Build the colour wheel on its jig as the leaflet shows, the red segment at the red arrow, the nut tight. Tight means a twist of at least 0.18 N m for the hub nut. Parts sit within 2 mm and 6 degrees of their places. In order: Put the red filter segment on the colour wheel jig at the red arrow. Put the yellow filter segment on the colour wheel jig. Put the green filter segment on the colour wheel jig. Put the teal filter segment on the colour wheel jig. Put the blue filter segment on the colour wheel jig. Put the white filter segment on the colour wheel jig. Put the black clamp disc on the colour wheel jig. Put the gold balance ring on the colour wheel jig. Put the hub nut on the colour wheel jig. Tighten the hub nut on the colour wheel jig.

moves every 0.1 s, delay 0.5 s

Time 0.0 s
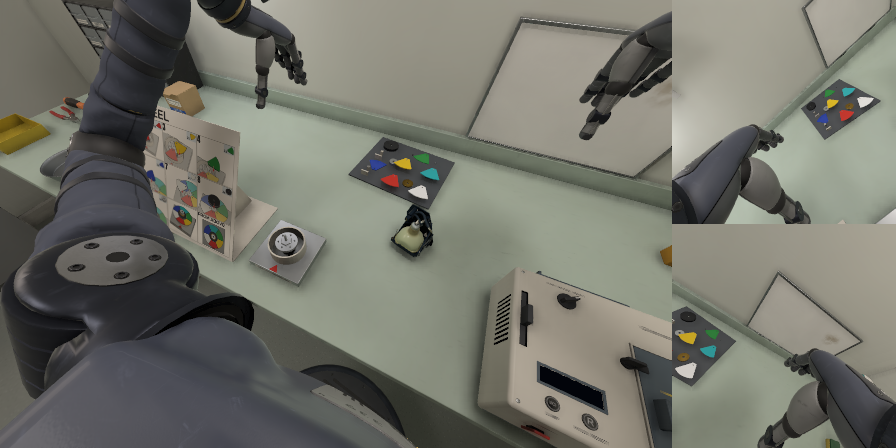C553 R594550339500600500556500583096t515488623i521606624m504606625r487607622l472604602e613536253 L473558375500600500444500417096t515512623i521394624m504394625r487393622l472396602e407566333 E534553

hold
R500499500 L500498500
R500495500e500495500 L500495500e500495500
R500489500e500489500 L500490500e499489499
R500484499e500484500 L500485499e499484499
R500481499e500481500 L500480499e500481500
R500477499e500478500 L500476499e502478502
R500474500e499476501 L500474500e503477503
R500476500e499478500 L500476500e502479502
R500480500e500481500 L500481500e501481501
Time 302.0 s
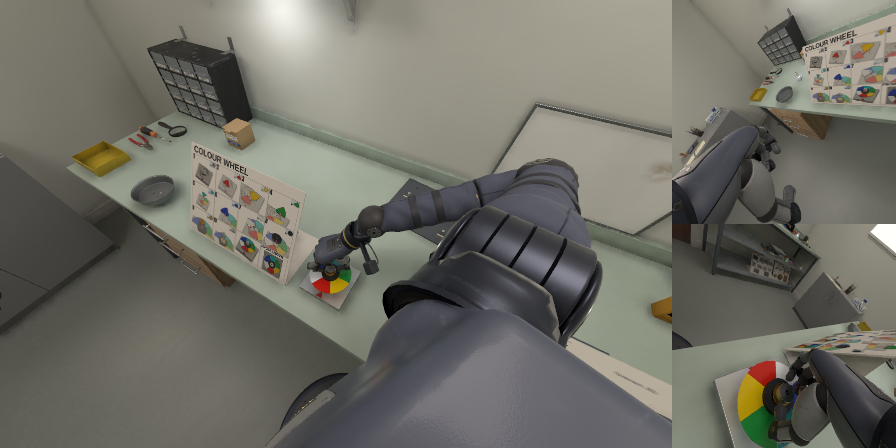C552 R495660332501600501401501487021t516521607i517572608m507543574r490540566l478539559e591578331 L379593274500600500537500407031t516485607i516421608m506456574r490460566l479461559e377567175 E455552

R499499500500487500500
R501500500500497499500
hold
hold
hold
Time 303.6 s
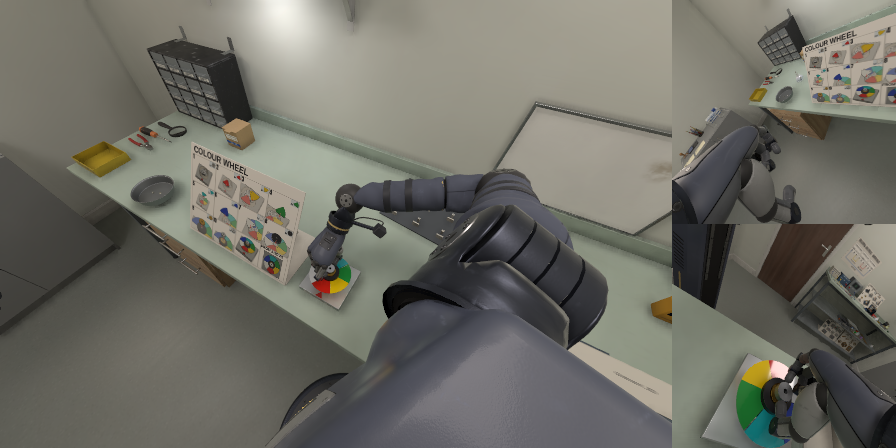C552 R495660333500600500438500422015t517526607i518567608m507543574r490540566l478539559e579588336 L379593274500600500537500407031t516485607i516421608m506456574r490460566l479461559e377567175 E455552

R502500500500546500500t501511496i502490495e523482489
R501499499500541501500t501509497m500500497r500500497e520495484
R499499498500538501500t502510497i502488495m500500497r500500497l501501497e520514473
R499499498500540501500m500500497e519536455
R499499498500544501500t502510496m500500497r500500497
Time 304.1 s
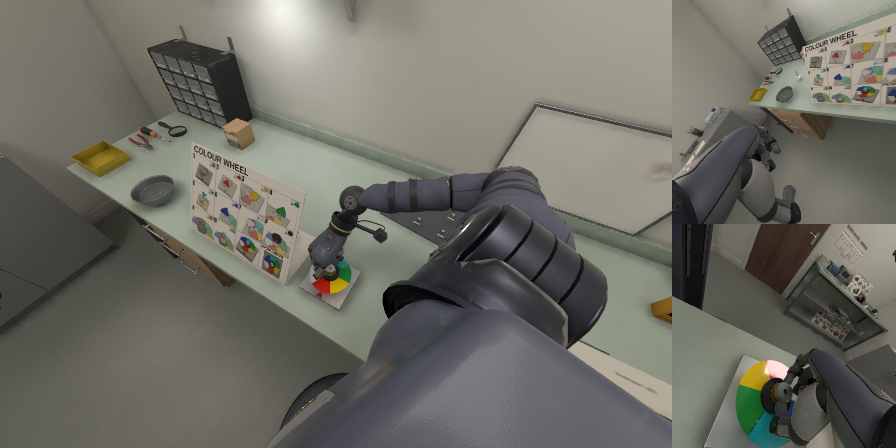C552 R495660333500600500429500429013t517526607i517564608m507543574r490540566l478539559e583585335 L379593274500600500537500407031t516485607i516421608m506456574r490460566l479461559e377567175 E455552

R499500498500547500500m500500497r500501497l500500498
R500500498501551499500
R499500499501555500500t503510495m500500497r500501497l500500498e469568419
R499500499500559500500
R499500499500561500500
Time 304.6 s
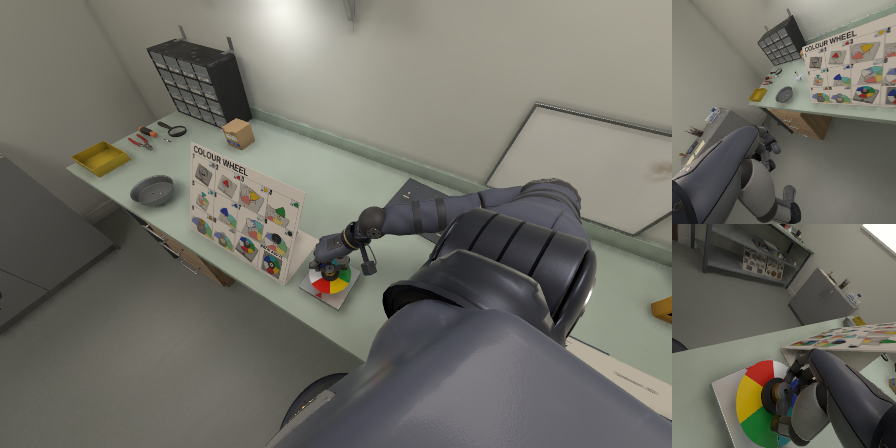C552 R495660332500600499400500506010t516528607i519563608m507544569r490540561l479540555e594587322 L379593274500600500537500407031t516485607i516421608m506456574r490460566l479461559e377567174 E455552

R498500499500562499500m500501498r500501499l500501499e426541447
R498500498499562499500e436527488
R497500499500561500500e440520509
R497500500500557499500r499501499l500501499e437517503
R497500500500537499500
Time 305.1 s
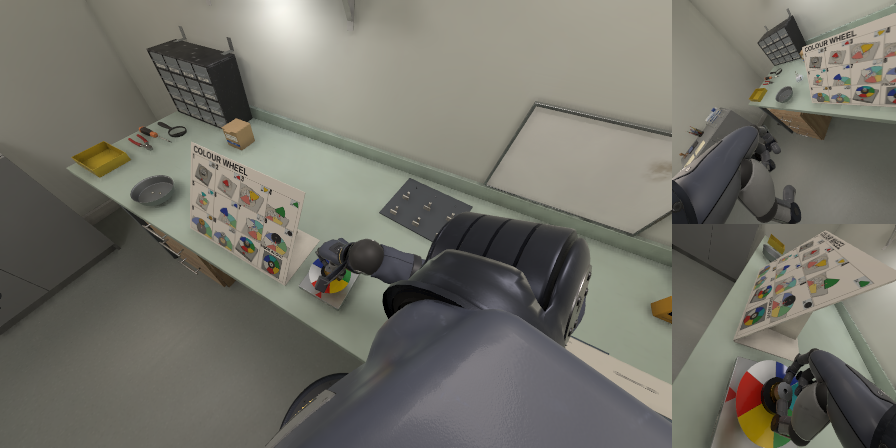C552 R496660333499600500447500585010t517528607i519564608m507544565r490541558l479540552e584619283 L379593274500600500537500407031t516485607i516421608m506456574r490460566l479461559e376567175 E455552

hold
hold
R498500501499500500500
R500500501500500500500
hold
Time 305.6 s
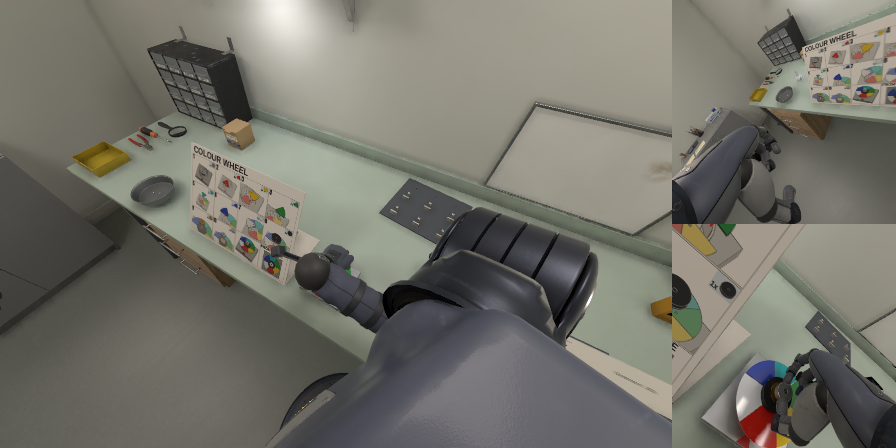C552 R496660332499600501552500585011t516528607i519564608m507545563r490542557l478541551e551634272 L379593274500600500537500407031t516485607i516421608m506456574r490460566l479461559e376567175 E455552

Rt503510496
hold
Rt503508497i501489495
Rt501504499i500495498
Rt499500500i500501500
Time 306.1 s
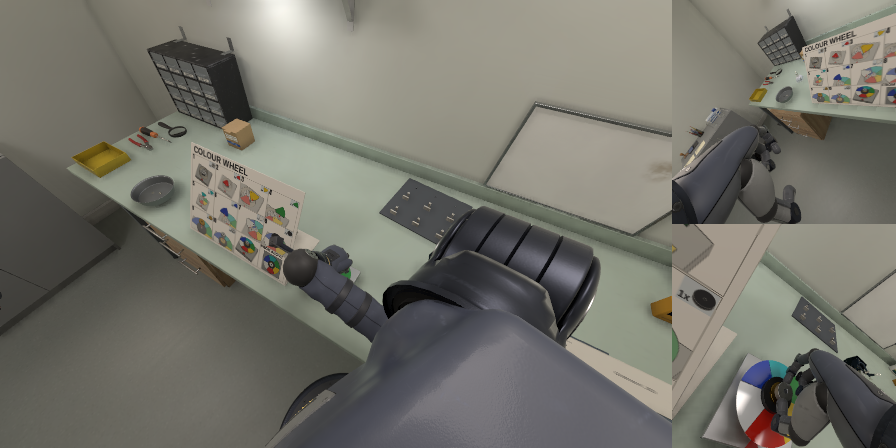C552 R496660332500600501562500578011t517529607i519564609m507545563r490543556l478542551e546635271 L379593274500600500537500407031t516485607i516421608m506456574r490460566l479461559e377567175 E455552

Rt499498500i500502500
Rt499496501i500503500
Rt500495500i500504500
Rt500493499i499507499m500499504r500500503l500499503
Rt501497499i499505499m500498507r500499504
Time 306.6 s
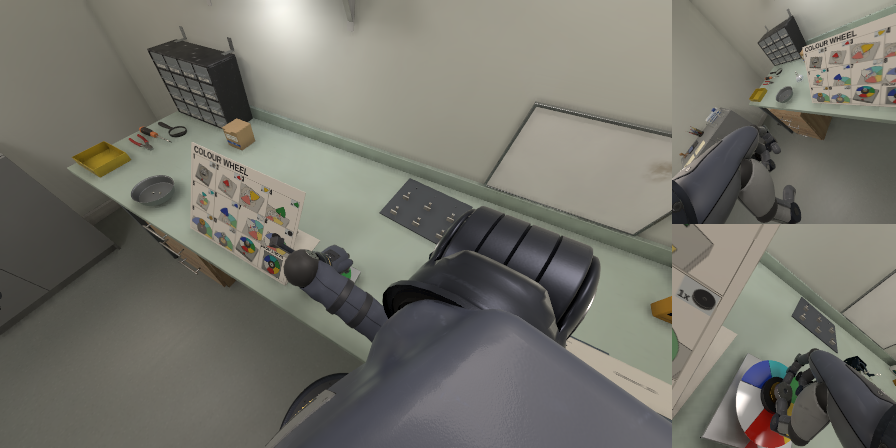C552 R496660332500600501562499578011t517528607i519564609m507545563r490543556l478542551e546635271 L379593274500600500537500407031t516485607i516421608m506456574r490460566l479461559e377567175 E455552

R500500499m500498508r500498507l501498506
Ri499500500m500500506l501499503
R500500500500498500500i499500500m499501505r500501504
R500500501499480500500r500500502l500500502
R499500501499457500500r500500502e554488517
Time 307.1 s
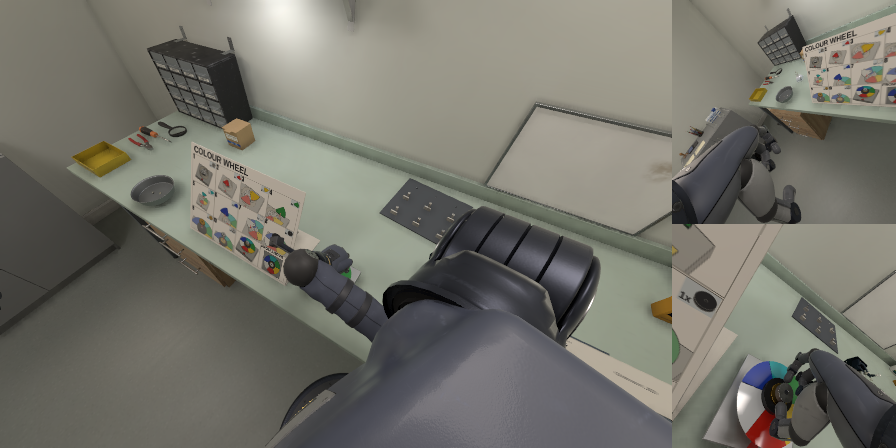C552 R496660332500600501562499578019t516523607i518569609m507544563r490543556l478541551e546635271 L379593274500600500537500407031t516485607i516421608m506456574r490460566l479461559e377567175 E455552

R499500501500443500500m500500501
R500500501500439500500l500500502
R500499500500439501500r500499501e574454550
R499499500500439501500l501500501
R498499499499439501500l501500501
